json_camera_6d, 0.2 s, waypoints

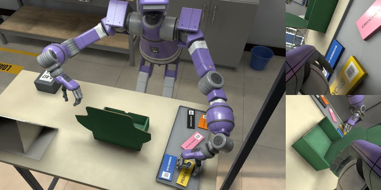R -340 25 1236, -9 88 47, 95 21 -21, 43, tips 15 18 124, 21 75 125, 4 76 125, -12 76 122. L 195 339 1157, -21 92 34, 90 32 -30, 40, tips 15 -9 125, 15 -85 126, 6 -44 74, -10 -40 66. Base. Camera 1916, -2 -67 -74
{"right": {"position": [-0.340, 0.025, 1.236], "rotation": [0.284, -0.429, 0.857, 0.955, 0.209, -0.212], "gripper": 0.043, "thumb": [0.015, 0.018, 0.124], "index": [0.021, 0.075, 0.125], "middle": [0.004, 0.076, 0.125], "ring": [-0.012, 0.076, 0.122]}, "left": {"position": [0.195, 0.339, 1.157], "rotation": [0.379, -0.241, 0.893, 0.901, 0.315, -0.298], "gripper": 0.040, "thumb": [0.015, -0.009, 0.125], "index": [0.015, -0.085, 0.126], "middle": [0.006, -0.044, 0.074], "ring": [-0.010, -0.040, 0.066]}, "base": [0.000, 0.000, 0.000]}

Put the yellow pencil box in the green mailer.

{"right": {"position": [-0.340, 0.026, 1.236], "rotation": [0.284, -0.429, 0.857, 0.955, 0.210, -0.212], "gripper": 0.043, "thumb": [0.015, 0.018, 0.124], "index": [0.021, 0.075, 0.125], "middle": [0.004, 0.076, 0.126], "ring": [-0.012, 0.076, 0.122]}, "left": {"position": [0.197, 0.343, 1.166], "rotation": [0.369, -0.212, 0.905, 0.901, 0.320, -0.293], "gripper": 0.041, "thumb": [0.015, -0.009, 0.124], "index": [0.015, -0.085, 0.126], "middle": [0.006, -0.044, 0.075], "ring": [-0.010, -0.040, 0.066]}, "base": [0.000, 0.000, 0.000]}
